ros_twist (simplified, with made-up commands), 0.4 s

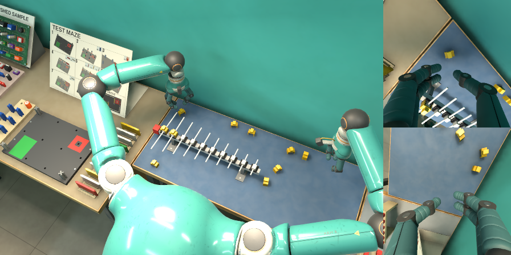R 482 -356 168, 0 0 -100, 93 38 0, 24, tips 0 -21 146, 12 20 147, -12 20 147. L 537 257 102, -1 0 -100, 65 -76 0, 22, tips 0 20 145, 12 -19 147, -12 -19 147. Base. Camera -244 -263 1262, 49 30 -82, 45 -89 -5

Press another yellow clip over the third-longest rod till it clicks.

right_twist: {linear: {x: 0.000, y: 0.000, z: 0.000}, angular: {x: 0.00, y: 0.00, z: 0.00}}
right_gripper: {position: 0.024}
right_thumb: {thumb_x: 0.000, thumb_y: 0.000, thumb_z: 0.000}
right_index: {index_x: 0.000, index_y: 0.000, index_z: 0.000}
right_middle: {middle_x: 0.000, middle_y: 0.000, middle_z: 0.000}
left_twist: {linear: {x: 0.034, y: 0.018, z: -0.068}, angular: {x: -0.01, y: -0.01, z: 0.61}}
left_gripper: {position: 0.022}
left_thumb: {thumb_x: 0.000, thumb_y: 0.000, thumb_z: 0.000}
left_index: {index_x: 0.000, index_y: 0.000, index_z: 0.000}
left_middle: {middle_x: 0.000, middle_y: 0.000, middle_z: 0.000}
cmd_vel: {linear: {x: 0.000, y: 0.000}, angular: {z: 0.000}}
